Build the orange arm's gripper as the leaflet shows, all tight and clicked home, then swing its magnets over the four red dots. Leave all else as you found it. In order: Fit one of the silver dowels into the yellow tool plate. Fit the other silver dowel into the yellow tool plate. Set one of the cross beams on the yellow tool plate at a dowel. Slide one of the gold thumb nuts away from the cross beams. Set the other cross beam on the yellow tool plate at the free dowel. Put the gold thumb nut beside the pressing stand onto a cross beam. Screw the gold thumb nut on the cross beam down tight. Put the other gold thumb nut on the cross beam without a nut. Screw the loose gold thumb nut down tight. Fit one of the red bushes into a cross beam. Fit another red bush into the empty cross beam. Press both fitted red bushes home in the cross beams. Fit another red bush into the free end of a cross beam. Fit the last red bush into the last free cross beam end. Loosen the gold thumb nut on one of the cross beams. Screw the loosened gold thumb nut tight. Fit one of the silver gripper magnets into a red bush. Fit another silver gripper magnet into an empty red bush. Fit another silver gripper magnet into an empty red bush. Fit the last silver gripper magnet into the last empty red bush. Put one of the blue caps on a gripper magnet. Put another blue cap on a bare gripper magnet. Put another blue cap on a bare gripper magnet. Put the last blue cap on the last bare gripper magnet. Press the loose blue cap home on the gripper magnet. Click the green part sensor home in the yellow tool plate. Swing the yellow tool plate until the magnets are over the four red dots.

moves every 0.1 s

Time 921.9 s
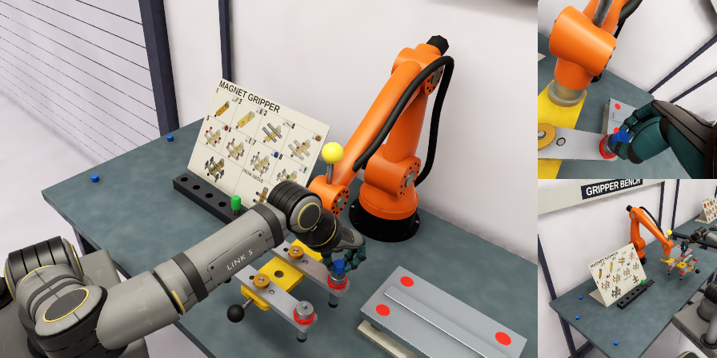C536 R537644386497600508596500529014t514524604i518552605m503550605e450613329

R501503500t500509498m501497499
R500503500
hold
R500503500
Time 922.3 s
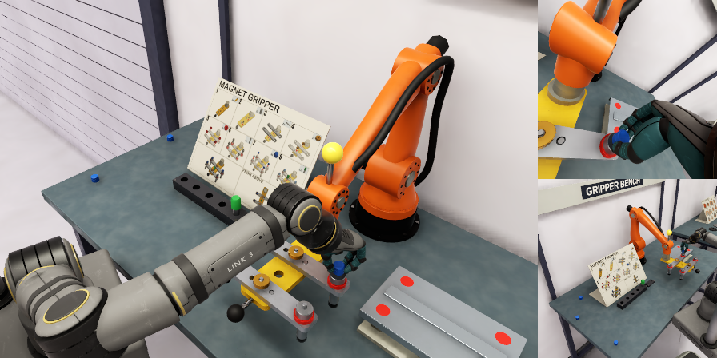C536 R537645385497600508596500529014t513524604i518552605m504550605e450614329

hold
hold
hold
R500501501
hold
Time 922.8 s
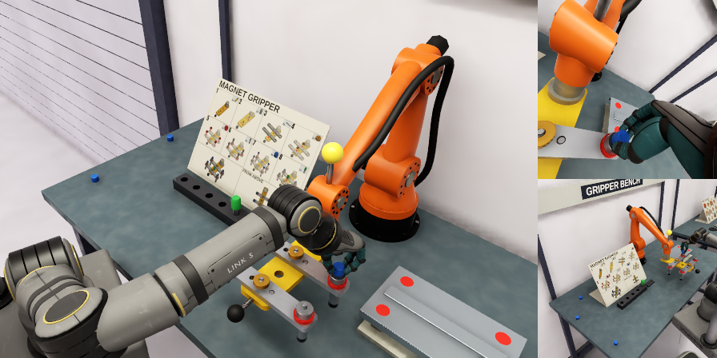C536 R537646385497600508596500529014t513524604i518552605m504550605e450614329

hold
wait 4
R500501500
hold
R501502501
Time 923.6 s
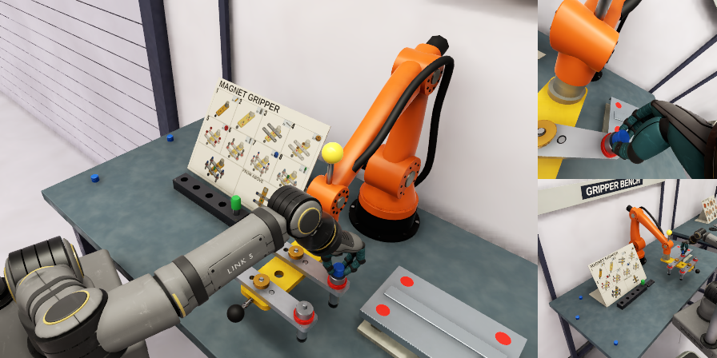C536 R537646385497600508596500529014t513524604i518552605m504550605e450614329

R500502501
R500502501
R500502500
Rt500507498i499495499m500497499
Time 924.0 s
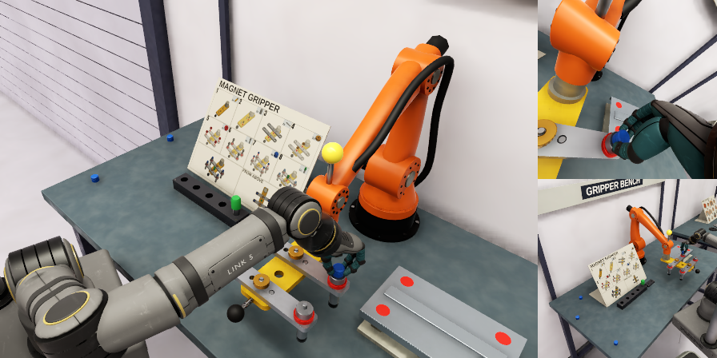C536 R537647385498600508596500529014t513524604i518552605m504550605e450614329

Rt500506499i499496499
hold
Rt500508498i500495498
Rt501509498i500494498
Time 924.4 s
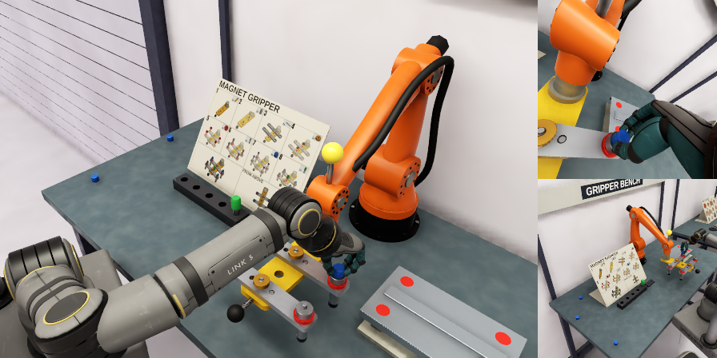C536 R537647385498600508596500529014t513524604i517552605m504550605e450614329

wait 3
Rt500504499i500497499m500498499
Rt499500500i500499500m500499500
Rt500499500i500501500m500501500
Rt500498500i500502500m500502500
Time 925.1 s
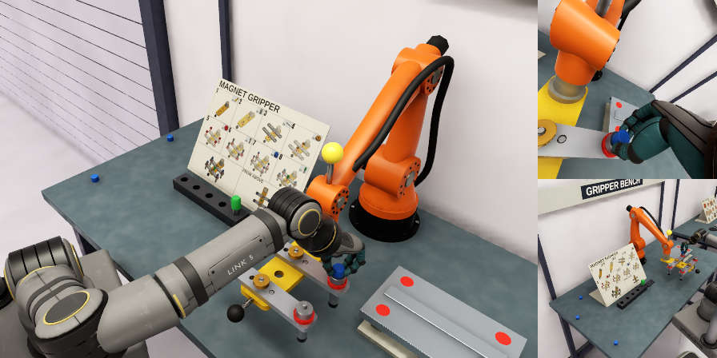C536 R537647385497600508596500529015t513523604i518552605m503550605e450614329

Rt500498500i500503500m500503500
Rt500497500i500503500m500504500
Rt500495500i500506500m500509500
Rt500497500
